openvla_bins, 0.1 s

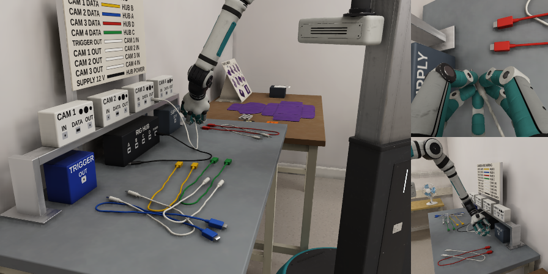R -46 -74 1424, -11 54 83, 13 84 -53, 16, tips 0 -17 144, 12 -4 142, 10 10 144, -12 12 144, -13 -4 142. Base. Camera 401, 0 -96 -29

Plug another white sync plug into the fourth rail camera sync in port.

127 119 119 128 105 121 0 128 128 128 127 128 128 128 127 127 128 127 128 129 128 127 128 128 128
